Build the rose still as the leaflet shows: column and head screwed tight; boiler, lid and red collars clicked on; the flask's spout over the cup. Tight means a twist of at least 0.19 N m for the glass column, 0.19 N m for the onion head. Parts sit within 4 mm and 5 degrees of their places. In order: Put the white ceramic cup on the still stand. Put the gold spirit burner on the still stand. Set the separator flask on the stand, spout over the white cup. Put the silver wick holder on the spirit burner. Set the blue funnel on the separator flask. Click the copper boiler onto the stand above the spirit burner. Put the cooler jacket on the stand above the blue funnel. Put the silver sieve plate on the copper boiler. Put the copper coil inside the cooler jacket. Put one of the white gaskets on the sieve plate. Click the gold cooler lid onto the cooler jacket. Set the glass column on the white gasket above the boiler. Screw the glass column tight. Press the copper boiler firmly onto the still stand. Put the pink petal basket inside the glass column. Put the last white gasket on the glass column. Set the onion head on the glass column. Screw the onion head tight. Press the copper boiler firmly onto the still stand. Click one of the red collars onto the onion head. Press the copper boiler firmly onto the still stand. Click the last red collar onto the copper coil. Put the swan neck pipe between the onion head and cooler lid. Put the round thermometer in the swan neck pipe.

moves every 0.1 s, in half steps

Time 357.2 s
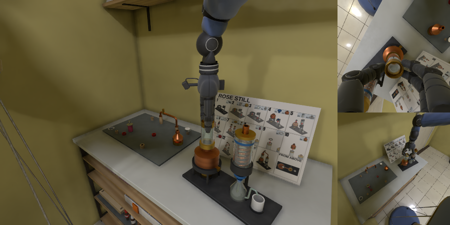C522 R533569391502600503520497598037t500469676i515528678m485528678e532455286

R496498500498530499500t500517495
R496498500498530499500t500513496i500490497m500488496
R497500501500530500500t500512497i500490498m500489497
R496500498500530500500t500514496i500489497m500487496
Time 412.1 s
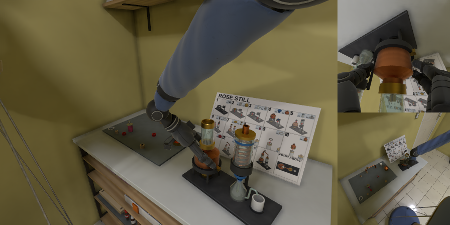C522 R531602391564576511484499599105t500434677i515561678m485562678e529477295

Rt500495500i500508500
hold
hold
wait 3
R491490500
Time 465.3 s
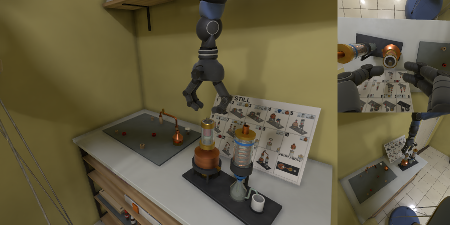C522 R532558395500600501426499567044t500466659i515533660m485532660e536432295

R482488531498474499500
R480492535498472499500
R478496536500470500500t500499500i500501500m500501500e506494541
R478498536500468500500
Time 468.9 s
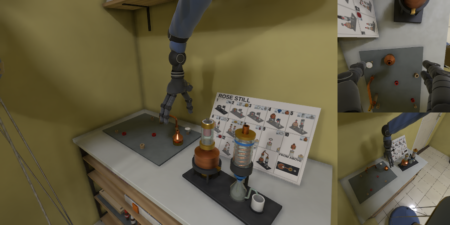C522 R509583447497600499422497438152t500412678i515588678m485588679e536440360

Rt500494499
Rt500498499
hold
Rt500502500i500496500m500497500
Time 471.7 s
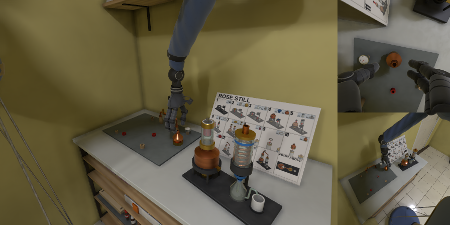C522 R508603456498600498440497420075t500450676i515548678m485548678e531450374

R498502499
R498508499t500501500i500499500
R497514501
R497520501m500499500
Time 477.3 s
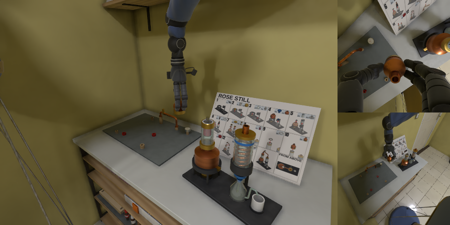C522 R511568443500600497512497401048t500464676i515534678m485536678e537425358

R512466461500468500500
R515468461499468502500e509494451
R513470460497468501500e510508445
R513468460498470499500
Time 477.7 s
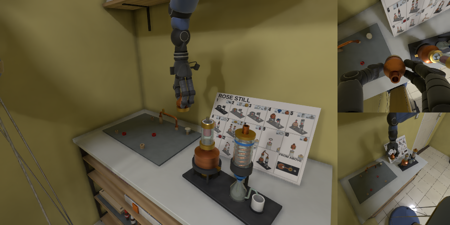C522 R514562435501600497536497407048t500464676i515534678m485536678e538423347

R513470460498470499500
R513466464500468500500
R513470460500468500500
R513468460500468500500
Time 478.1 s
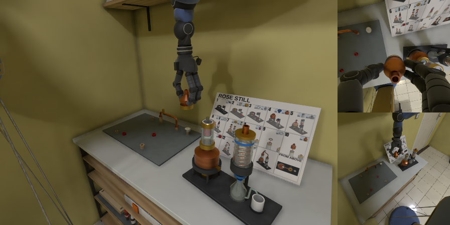C522 R518556426501600498556497417048t500464676i515534678m485536678e539419336

R514468458498468499500
R513468460498468499500
R513470460500468500500
R514470458500468500500
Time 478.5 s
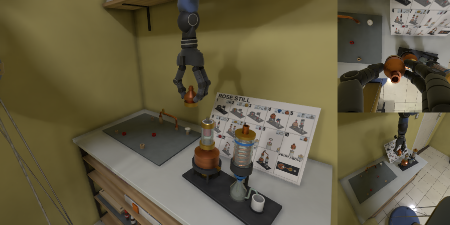C522 R521550417502600498575497434048t500464676i515534678m485536678e539416325

R518474451498470499500e496486445
R523478444498470499500e494490439
R527486437499470502500e493498428
R529492432499472502500
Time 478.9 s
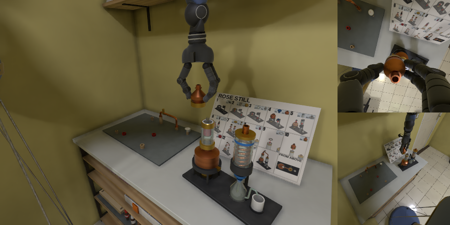C522 R527547405502600499588497452048t500464676i515534678m485536678e538413311

R527500435500476500500
R523506444498480499500e493538428
R517510457498484499500
R511516468498488499500
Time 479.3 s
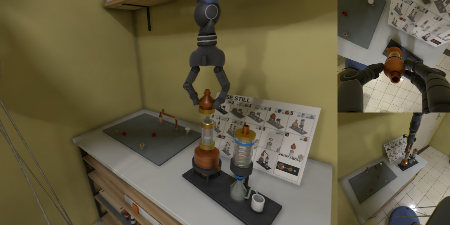C522 R532549394502600499594497465048t500464676i515534678m485536678e536419297

R506518483
R498520495
R496520500
R497516501501500498500
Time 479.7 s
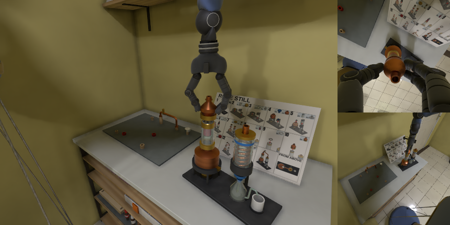C522 R533554392502600498594497466048t500464676i515534678m485536678e536421296

R497510501
R496506498
R496502498
hold
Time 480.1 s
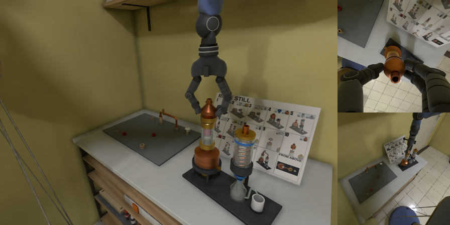C522 R533556392503600499594497466048t500464676i515534678m485536678e536422296

hold
R496496500
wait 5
R496498500
R493498501497500501500
R495500502
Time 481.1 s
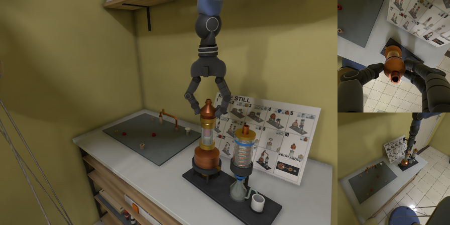C522 R532556393502600498594497467048t500464676i515534678m485536678e536422297

hold
R496500498
R496498498
hold
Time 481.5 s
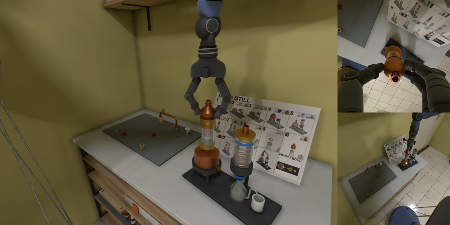C522 R532557392502600498594497467048t500464676i515534678m485536678e537422298

hold
R497496501
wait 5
R497498501
hold
R496498500
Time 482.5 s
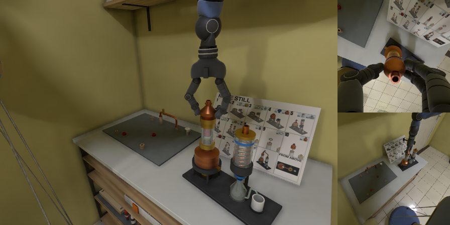C522 R532557393502600497594497467048t500464676i515534678m485536678e537423298

hold
R496498498
R496498498
R496498500
R497498501
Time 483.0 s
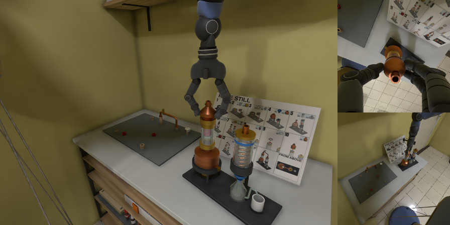C522 R532558392502600497594497467048t500464676i515534678m485536678e537423298

R497498501
hold
hold
R496498498
hold
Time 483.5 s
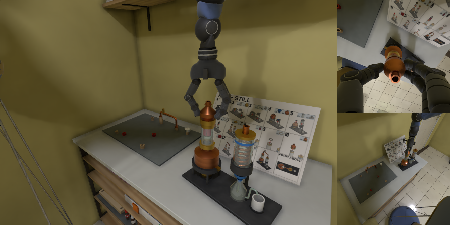C522 R532558392502600497594497467048t500464676i515534678m485536678e537423298

R496498500
R496498500
R496498500
R496498500
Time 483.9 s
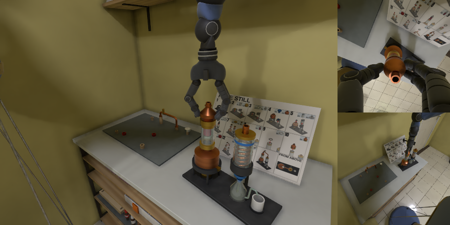C522 R532559392503600497594497467048t500465676i515535678m485536678e537423298

R496494500
hold
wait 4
R497496501500506500500t500515496i500489497m500487497
R497498501500518500500i500488497
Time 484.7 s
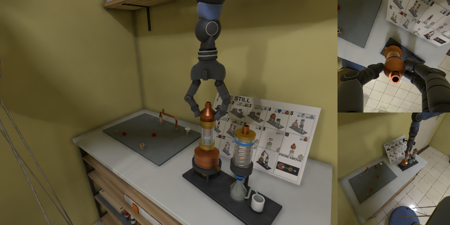C522 R532559392502600497593497463048t500465676i515534678m485536678e537423298

R497498501500528500500t500516496m500486497
R497500501500530500500
R497500501500530500500
R497498501501530498500
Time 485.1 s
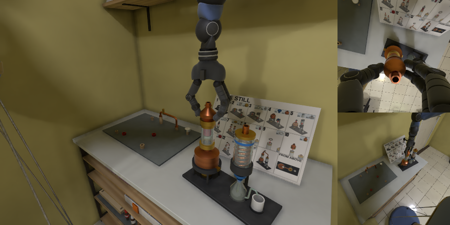C522 R532559393502600497583497444048t500465676i515534678m485536678e537424298

R497498501501530498500
R497498501500530500500
R497498501500530500500
R496498503500530500500
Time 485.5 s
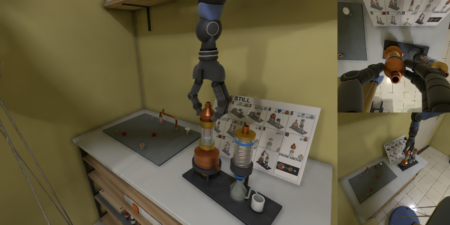C522 R533559393501600497568497427048t500465676i515534678m485536678e537425298

R497498501500530500500
R497498501500530500500
R497498501500530500500
R497498501500530500500
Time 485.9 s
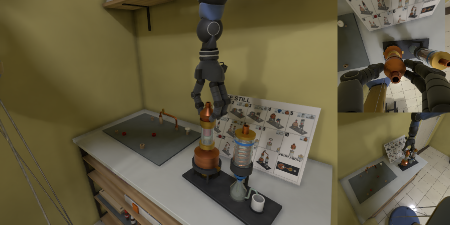C522 R533559393500600496550497414048t500465676i515534678m485536678e537427298

R497496501500528500500
R497496501501530498500
R497498501501530498500
R497498501500530500500
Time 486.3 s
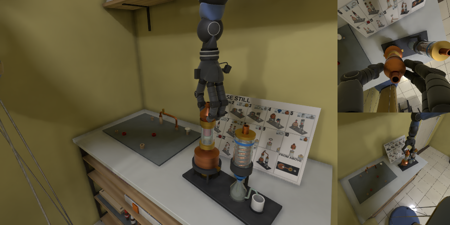C522 R533559393500600497530497405048t500465676i515534678m485536678e537428297

R497498501500530500500
R497498501500528500500
R497498501500528500500
R497496501500530500500
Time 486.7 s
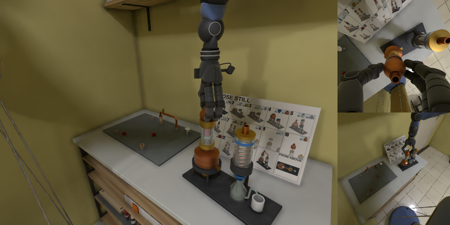C522 R533559393499600496509497400048t500465676i515534678m485536678e537429297

R497498501500530500500
R497498501500530500500
R497498501501530498500
R498498499501530498500
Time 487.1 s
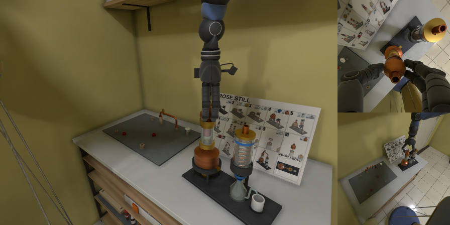C522 R533559393498600497486497401048t500465676i515534678m485536678e537430297

R498498499500530500500
R497498501500530500500
R497496501500530500500
R498498499500530500500
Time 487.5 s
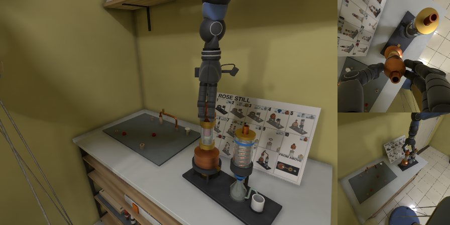C522 R534559393497600497465496407048t500465676i515534678m485536678e537431296

R498498499500530500500
R497496501500530500500
R497498501500530500500
R496498498500530500500
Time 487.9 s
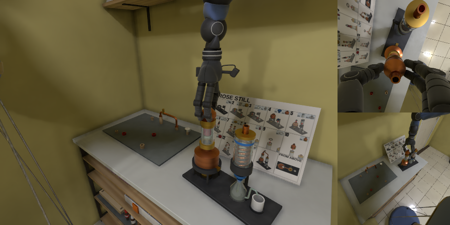C522 R534559393497600498445496417048t500465676i515534678m485536678e536432295

R496498498501528498500
R498498499501530498500
R497496501500530500500
R497498501500530500500
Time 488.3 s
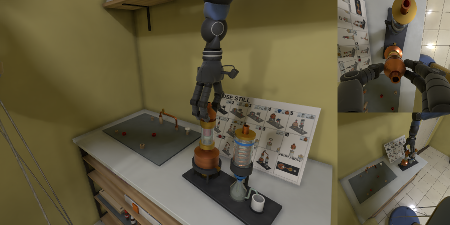C522 R534559392497600499428497431048t500465676i515534678m485536678e536433294

R497498501500530500500
R498498499500530500500
R498498499500528500500
R496498500500530500500
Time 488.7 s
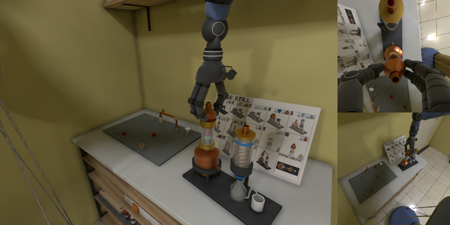C522 R534559392496600499415496448048t500465676i515534678m485536678e536434293

R497498501500530500500
R497496501500530500500
R498498499500530500500
R496498498501530498500
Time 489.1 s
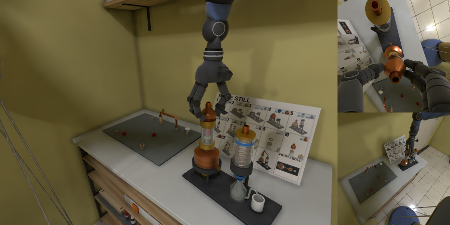C522 R534559392496600500405496469048t500465676i515534678m485536678e536435292

R496498498501530498500
R496498498500530500500
R497496501500530500500
R497498501500530500500
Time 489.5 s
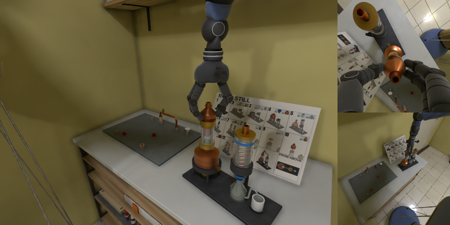C522 R534559392497600501401497490048t500465676i515534678m485536678e535436291

R497498501500528500500
R498498499500530500500
R496498498500530500500
R496496498500530500500
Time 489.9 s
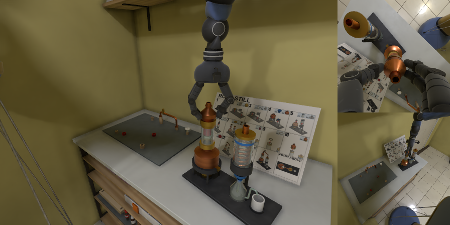C522 R534559391497600502401496512048t500465676i515534678m485536678e535436290

R496498500500530500500
R497498501500530500500
R497498501500528500500
R497498501500530500500
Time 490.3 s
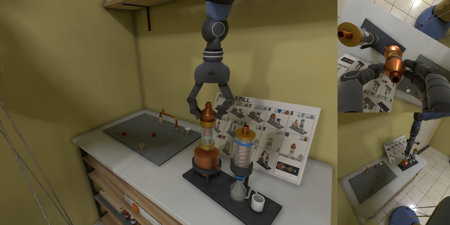C522 R534559391497600502406496534048t500465676i515534678m485536678e535437289

R496498498500530500500
R496498498500530500500
R496496498500530500500
R497498501500530500500
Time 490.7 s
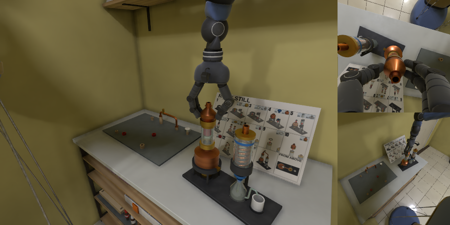C522 R534559391498600503416496554048t500465676i515534678m485536678e534438288

R497498501500528500500
R496498500500530500500
R496498498500530500500
R496496498500530500500
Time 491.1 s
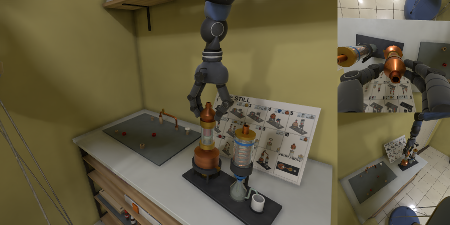C522 R533559391498600503430496571048t500465676i515534678m485536678e534439287

R496496500500530500500
R496498500500530500500
R496498500500530500500
R496498500500528500500
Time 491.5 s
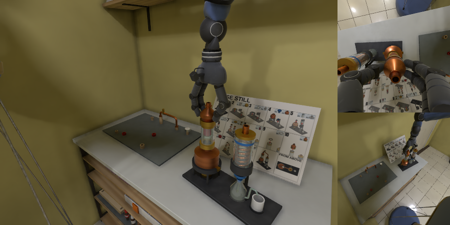C522 R533559391499600503447497585048t500465676i515534678m485536678e534440287

R497498501500530500500
R498498499500530500500
R498498499500524500500
hold
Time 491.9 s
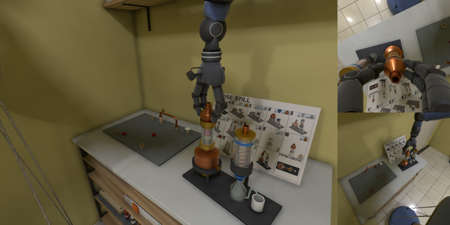C522 R533559391499600503464497593048t500465676i515534678m485536678e534440287

hold
hold
R496498500501506498500
R496498500501518498500
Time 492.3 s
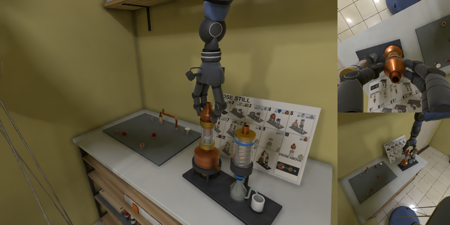C522 R533559391500600504467497594048t500465676i515534678m485536678e534440286

R496496500500528500500
R497498501500530500500
R497498501500530500500
R496498500500530500500
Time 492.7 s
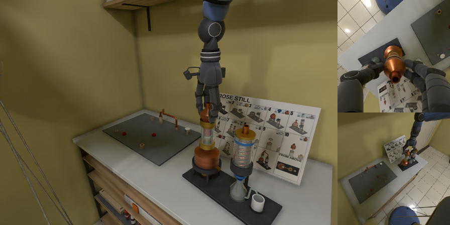C522 R533559391501600503489497599048t500465676i515534678m485536678e534441286

R496498500500530500500
R497496501500530500500
R497498501500530500500
R497498501500530500500
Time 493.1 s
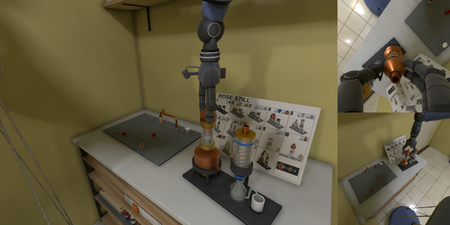C522 R532560391501600503511497599048t500465676i515534678m485536678e534442287

R496498500500530500500
R496498498500530500500
R496496498500530500500
R497498501500528500500
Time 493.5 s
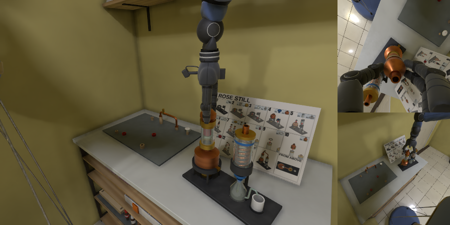C522 R532560391502600503533497594048t500465676i515534678m485536678e534443287

R497498501501528498500
R496498500501530498500
R496498500500530500500
R497496501500530500500
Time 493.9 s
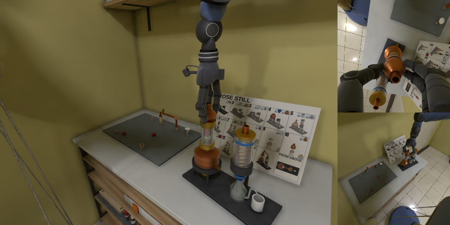C522 R532560391503600502552497585047t500465676i515534678m485536678e534443287

R497498501500530500500
R496498500500530500500
R496498500500530500500
R497498501500530500500
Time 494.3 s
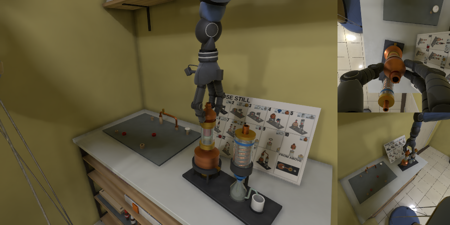C522 R532560391503600502570497571047t500465676i515534678m485536678e534444287

R497498501500530500500
R496498500500528500500
R496498500500530500500
R497496501500530500500
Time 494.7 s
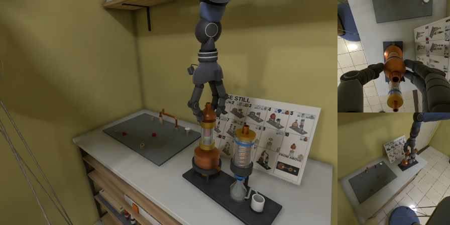C522 R532560392503600501584497554047t500465676i515534678m485536678e534445288

R497498501500530500500
R496498500501528498500
R496496500501522498500
R497498501500512500500
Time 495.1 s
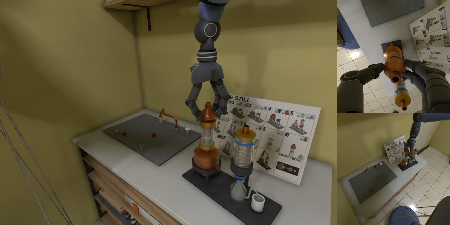C522 R532560392503600501592497539047t500465676i515534678m485536678e534445288

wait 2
R496498498t500511497i500491498m500489497
Rt500504499i500497499m500496499
Rt500499500i500501500m500501500
Rt500498500i500502500m500502500
Rt500497500i500503500m500503500
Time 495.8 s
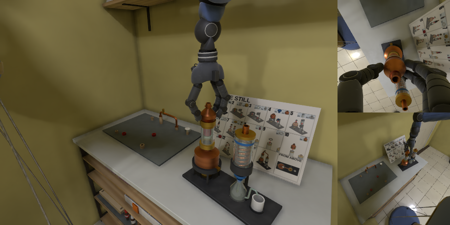C522 R532560392503600500592497538052t500463676i515536678m485538678e534445288

Rt500496500i500504500m500504500
Rt500490500i500510500m500509500
Ri500508500m500507500
Rt500494500
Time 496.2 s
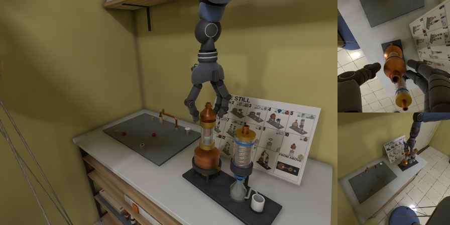C522 R532560392503600500592497538068t500454676i515544678m485545678e534445288

Rm500501500
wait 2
R497496501500486500500
R497496501500466500500
R498498499500442500500
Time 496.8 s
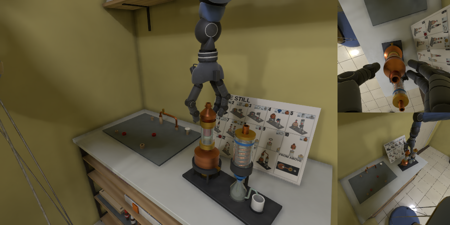C522 R532560392503600501588497548070t500453676i515545678m485546678e534445288

R498498499500424500500e499492493
R496496498500412500500
R496494498501408498500
R499496497501406498500
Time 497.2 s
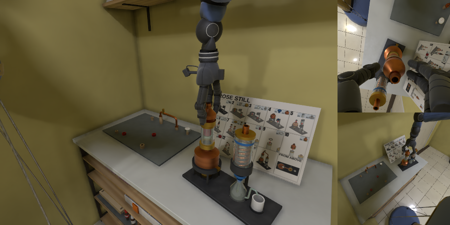C522 R532560391502600503543497590070t500453676i515545678m485546678e534444286

R501498498500408500500
R500498500500408500500e500494500
R499498502500406500500e501492503
R497496501500406500500e501494503
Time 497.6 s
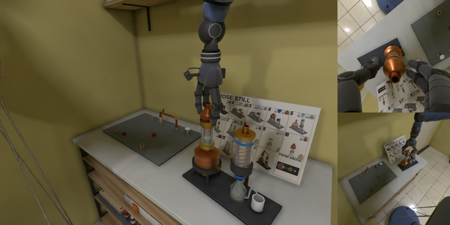C522 R533560391500600504475496597070t500453676i515545678m485546678e534443286

R496496500500406500500e500496500
R498498499501408498500e501496503
R500498500501406498500
R500496500500402500500
